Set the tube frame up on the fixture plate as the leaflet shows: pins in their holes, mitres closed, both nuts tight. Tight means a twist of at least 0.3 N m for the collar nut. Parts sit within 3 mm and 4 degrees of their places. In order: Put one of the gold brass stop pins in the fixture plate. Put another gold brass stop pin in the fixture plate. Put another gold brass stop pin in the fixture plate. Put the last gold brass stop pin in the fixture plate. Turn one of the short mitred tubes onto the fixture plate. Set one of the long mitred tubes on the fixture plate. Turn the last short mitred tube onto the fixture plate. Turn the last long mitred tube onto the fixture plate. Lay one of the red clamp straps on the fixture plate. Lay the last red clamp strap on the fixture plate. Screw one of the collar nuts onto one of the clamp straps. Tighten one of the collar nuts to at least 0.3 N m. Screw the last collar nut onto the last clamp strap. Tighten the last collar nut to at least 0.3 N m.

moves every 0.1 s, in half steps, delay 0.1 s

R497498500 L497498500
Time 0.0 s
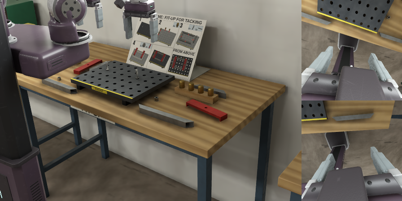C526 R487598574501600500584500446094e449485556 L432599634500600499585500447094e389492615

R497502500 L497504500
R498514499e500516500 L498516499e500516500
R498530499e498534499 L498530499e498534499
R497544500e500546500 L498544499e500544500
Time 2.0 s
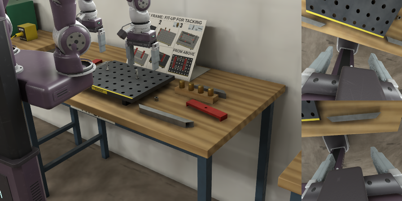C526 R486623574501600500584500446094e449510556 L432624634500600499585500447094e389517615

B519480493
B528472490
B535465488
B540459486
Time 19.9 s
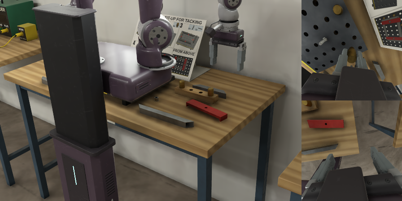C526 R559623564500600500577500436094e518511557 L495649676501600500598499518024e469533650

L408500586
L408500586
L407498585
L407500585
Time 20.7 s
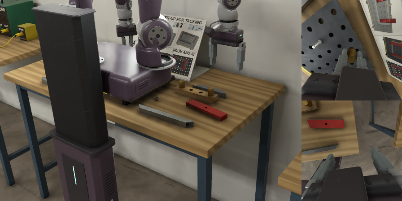C526 R559622564500600500577500436094e518511557 L462654709501600499598499519024e448539671

L496546502
L497524498
hold
hold
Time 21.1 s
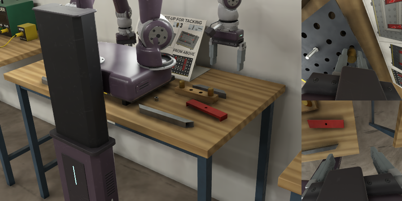C526 R559623564500600500577500436094e518511557 L460663710500600500598500519024e448547676

hold
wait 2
L501498498
L502498497
hold
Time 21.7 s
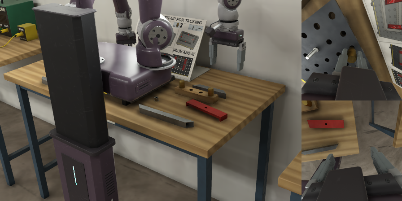C526 R559623564500600500577500436094e518511557 L461663710500600500598500519024e448547676

L500496497
hold
hold
L498500499
L500502497500502500500
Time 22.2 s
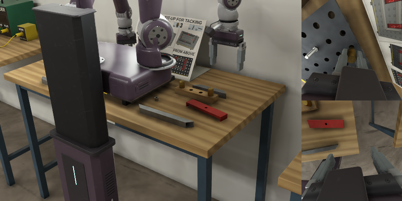C526 R559622564500600500577500436094e518511557 L461663710500600500598500519024e449547676

L500506497
L500506497
L498508499
L498508499
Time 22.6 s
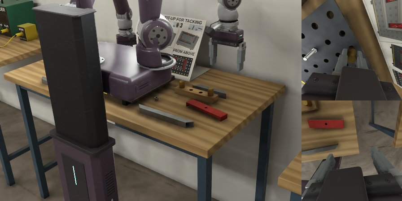C526 R559622564500600500577500436094e518511557 L461665710500600500598500518024e449548676

L498508496
L498508496
L500510497
L500508497
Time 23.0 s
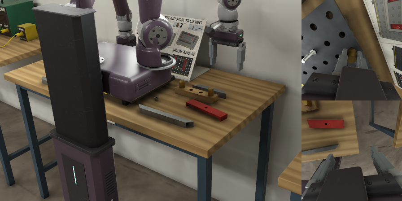C526 R559622564500600500577500436094e518511557 L461667710500600500598500518024e449550677

L500508497
L500508497
L500508497
L500506497
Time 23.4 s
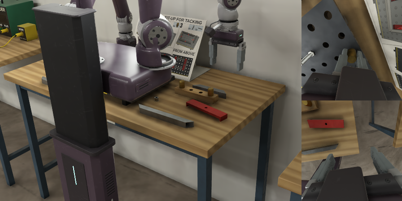C526 R559622564500600500577500436094e518511557 L461669710500600500598500518024e449552678

L501504496
hold
hold
L500496497500500500500
hold
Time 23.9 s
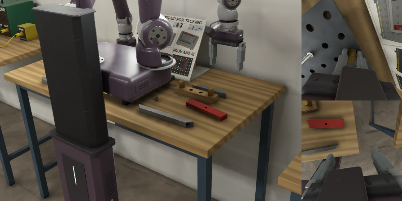C526 R559622564500600500577500436094e518511557 L461670710500600500598500518024e450552678

hold
hold
hold
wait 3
L500498497500500500510
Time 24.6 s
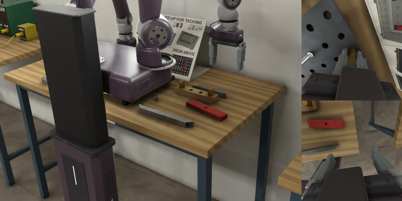C526 R559622564500600500577500436094e518511557 L461670710500600500598500518024e450552678

L500498497500500500509
hold
hold
L498494499
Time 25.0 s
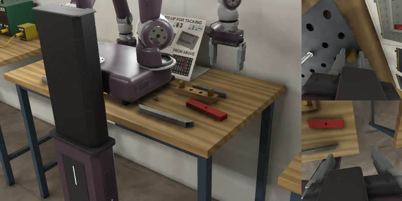C526 R559623564500600500577500436094e518511557 L461670710500600500598500518033e450552678

L498476499
L501456496
L510434487
L525426474
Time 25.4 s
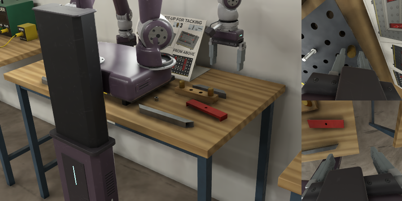C526 R559623564500600500577500436094e518511557 L461664709500600500598500518033e449549676

L554450448
L576482425498500499504
L587498413
L589502411
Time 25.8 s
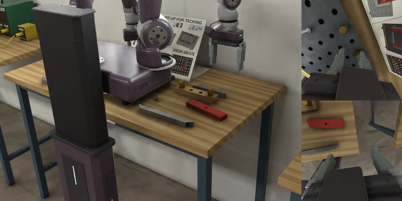C526 R559623564500600500577500436094e518511557 L473655697500600500598500518037e455539667

L587502410
L587500407
L587500407
L587502410
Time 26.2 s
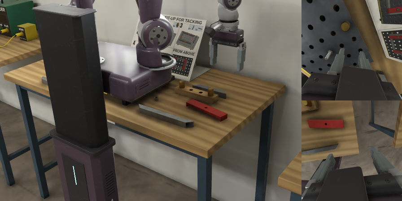C526 R559623564500600500577500436094e518511557 L492656679499600501598500518037e467538656

L589502411
L589502411
L587502410
L583504412
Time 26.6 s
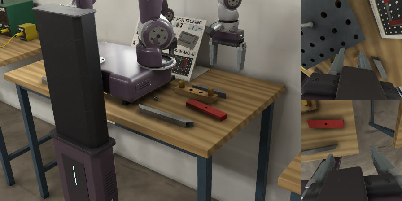C526 R559623564500600500577500436094e518511557 L510656661499600501598501518037e478540644

L572518424
L557532440
L530540467
L508538489500500497500
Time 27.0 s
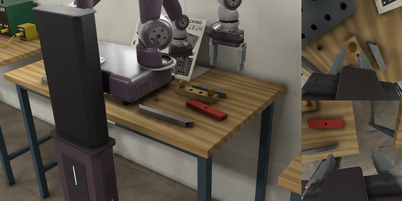C526 R559623563500600500577500436094e518511557 L524661646499600500598501518037e488545634

L498524499
hold
hold
hold
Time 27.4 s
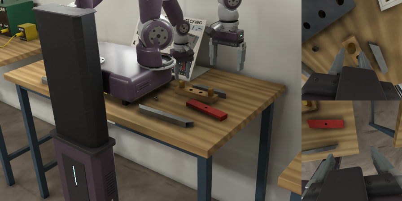C526 R559623564500600500577500436094e518511557 L525665646500600500598500518037e490550634

hold
hold
L496498502
hold
hold
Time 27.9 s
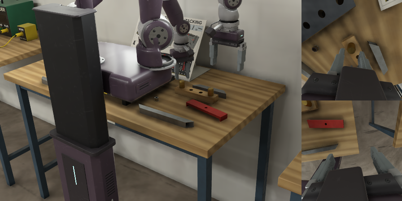C526 R559623564500600500577500436094e518511557 L525665646500600500598500518037e490550634

hold
L496516499
L496534502
L496540502
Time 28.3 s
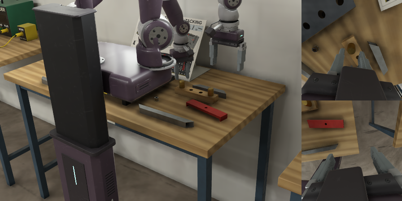C526 R559623564500600500577500436094e518511557 L525666646500600500598500518037e490550634

L496536499
L498522499500500500500
L496510499
hold
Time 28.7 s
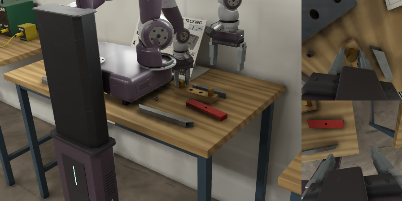C526 R559623564500600500577500436094e518511557 L525674646500600500598500518037e493557635

L497500500
hold
L498498499500500500463
hold
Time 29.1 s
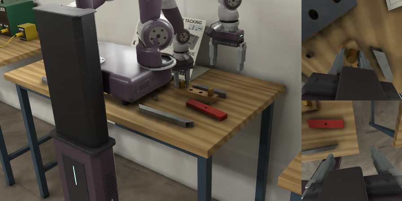C526 R559623564500600500577500436094e518511557 L525675646500600500598500518031e493557635

hold
L497498500
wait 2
L497482500
L497466500
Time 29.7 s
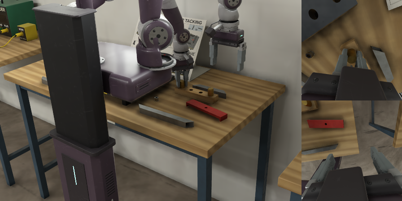C526 R559623564500600500577500436094e518511557 L524674646499600500598500518024e493557635

L497452500
R496498499 L497444500
L498426499
L495414504
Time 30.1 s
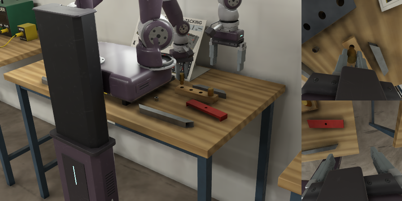C526 R559623564500600500577500436094e518511557 L524664646500600500598500518024e490550634

L473418520
L446434539
L423460557
L406486569
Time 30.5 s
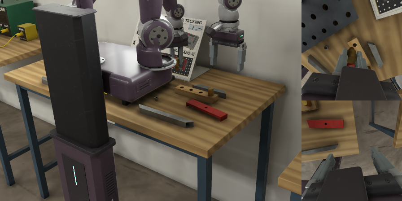C526 R559623563500600500577500436094e518511557 L517649652501600500598499518024e481537635

L399498575
L399500575
L399500575
L399500575
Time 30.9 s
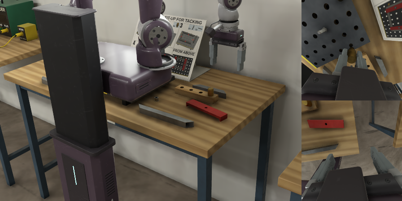C526 R559623564500600500577500436094e518511557 L497648667501600500598499518024e470532645

L397500575
L397500575
L398500573
L398500573
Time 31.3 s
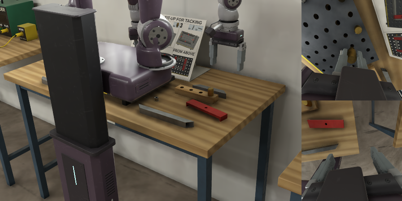C526 R559623564500600500577500436094e518511557 L477649683501600500598499518024e458531655

L398500573
L399500575
L399500575
L398500573
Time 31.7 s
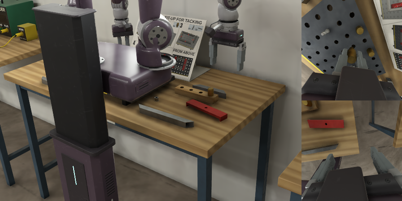C526 R559623564500600500577500436094e518511557 L456649699501600500598499518024e446533664

L398500573
L403508570
L430536550500500503500
L461564526
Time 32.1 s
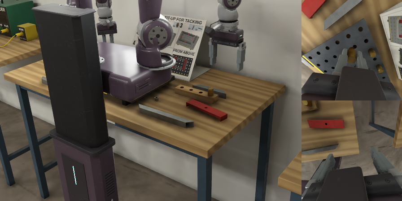C526 R559623564500600500577500436094e518511557 L436651714501600499598499518024e433537672

L486564509
L497546500
L500522497
hold
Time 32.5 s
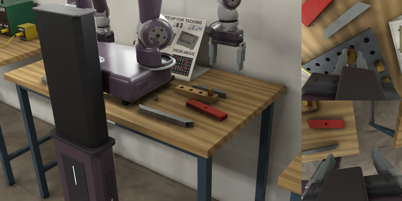C526 R559623564500600500577500436094e518511557 L433663716500600499598500518024e431547679

L500498497
hold
hold
hold
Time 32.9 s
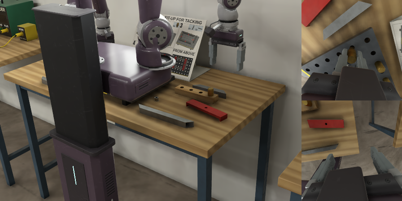C526 R559623564500600500577500436094e518511557 L433663716500600500598500518024e431548679

hold
L501496496
hold
hold
hold
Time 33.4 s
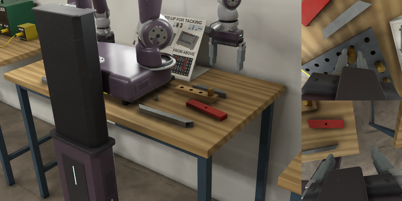C526 R559623564500600500577500436094e518511557 L433663716500600500598500518024e431548679

L498500499
L500502500
L501506498
L500506497
L500508497
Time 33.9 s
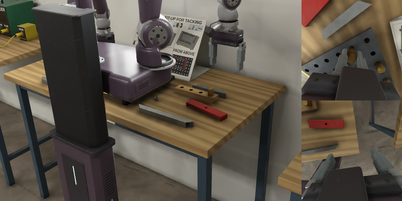C526 R559623564500600500577500436094e518511557 L434664716500600500598500518024e431549680

L500508497
L500508497
L500508497
L500506497
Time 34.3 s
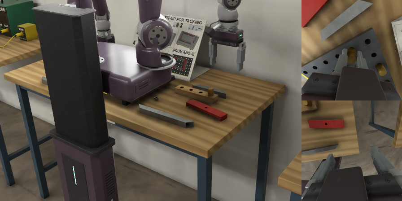C526 R559623564500600500577500436094e518511557 L434667716500600500598500518024e431550680

L500506497
L500508497
L500508497
L500506497
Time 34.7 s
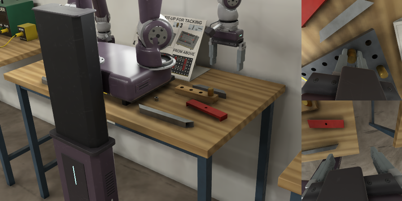C526 R559623564500600500577500436094e518511557 L434669716500600500598500518024e431552681

L500506497
L500504497
L500502497
hold
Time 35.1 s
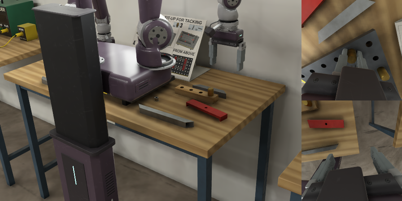C526 R559623564500600500577500436094e518511557 L434670716500600500598500518024e431553682

hold
L498498499
hold
hold
hold
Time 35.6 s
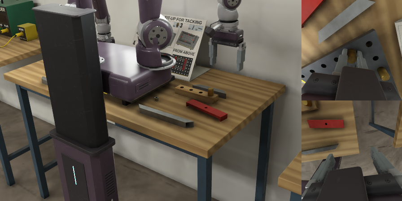C526 R559623564500600500577500436094e518511557 L433670716500600500598500518024e431553682

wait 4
L500498497500500500510
L500498497500500500509
hold
hold
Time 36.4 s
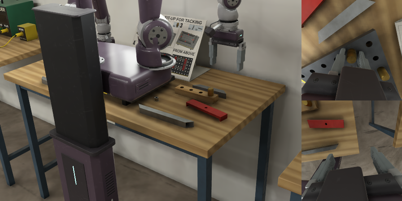C526 R559623564500600500577500436094e518511557 L433670716500600500598500518034e431553682

L498494499
L500478497
L501456496
L509430492
L523422480
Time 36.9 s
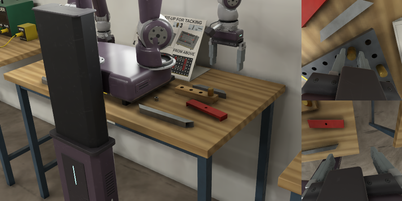C526 R559623564500600500577500436094e518511557 L434666716500600500598500518033e431550680

L555446456
L583480435
L596498425
L597500423498500499504
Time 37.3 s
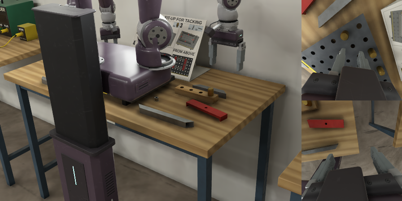C526 R559622564500600500577500436094e518511557 L444655708500600500598500518033e438539672

L596500422
L596500422
L596500422
L597500420
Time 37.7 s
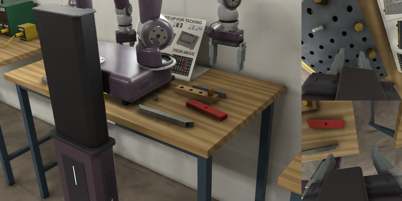C526 R559623564500600500577500436094e518511557 L464656692499600500598501518037e451537664

L597500420500500497500
L597500423
L597500423
L596500422
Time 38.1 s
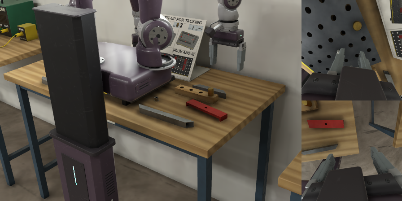C526 R559623564500600500577500436094e518511557 L485656676499600501598501518037e465536654

L596500422
L596500422
L596500425
L596500425
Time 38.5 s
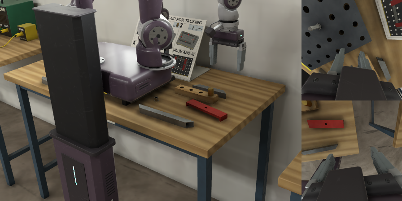C526 R559623564500600500577500436094e518511557 L505656660499600501598501518037e477539642

L596502422
L596502422
L595502423
L595500423
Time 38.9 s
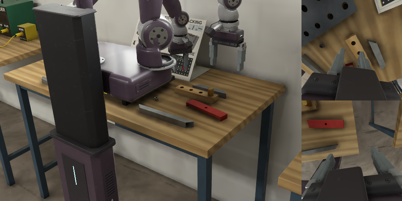C526 R559623564500600500577500436094e518511557 L525656644499600501598501518037e487544632

L595500423
L591504425
L578520436
L559534451
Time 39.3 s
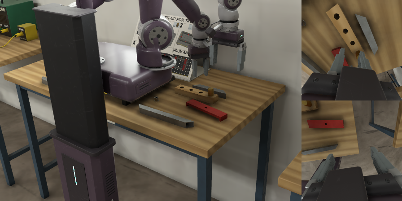C526 R559623564500600500577500436094e518511557 L545657629499600500598501518037e496553622

L530540473
L509536492
L498522499
hold
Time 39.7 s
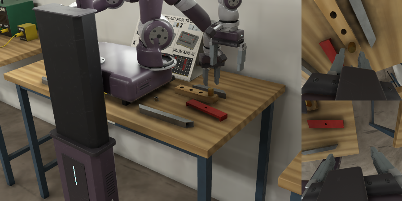C526 R559623564500600500577500436094e517511557 L554664622499600500598501518037e501564618

hold
hold
hold
hold
L496498502
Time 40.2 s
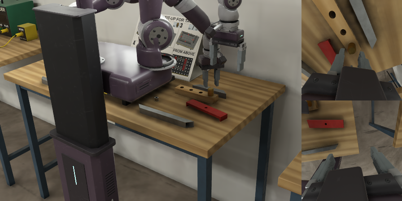C526 R559623564500600500577500436094e518511557 L554665622500600500598500518037e501564618

hold
hold
L496502499
L496516502
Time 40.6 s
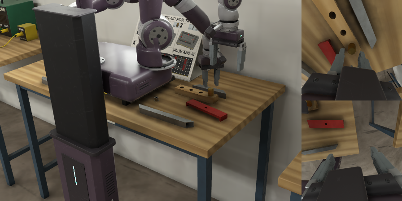C526 R559623564500600500577500436094e518511557 L553665622500600500598500518037e501564618

L496532502501500498500
L498538503
L497534500
L497522500
